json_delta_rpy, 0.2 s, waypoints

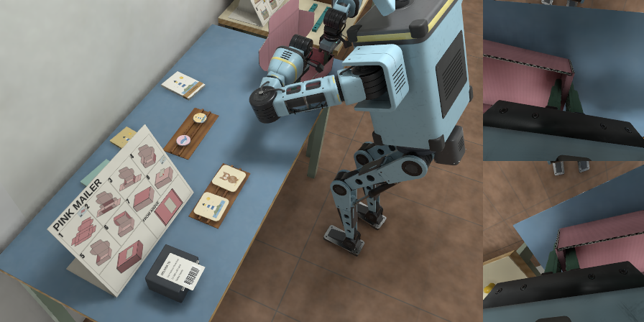R 367 -129 840, 1 -1 -100, -1 100 -1, 9. L 379 117 849, 1 1 -100, -1 100 1, 10. Base. Camera -253 1346 2041, 38 -52 -77, -81 -59 0

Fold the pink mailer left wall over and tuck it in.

{"right": {"position": {"x": -0.2, "y": -1.3, "z": -6.0}, "rotation": {"roll": -0.4, "pitch": 0.0, "yaw": 0.1}, "grip": 0.04}, "left": {"position": {"x": -0.1, "y": -1.4, "z": -15.0}, "rotation": {"roll": 0.1, "pitch": 0.6, "yaw": -0.7}, "grip": 0.05}}
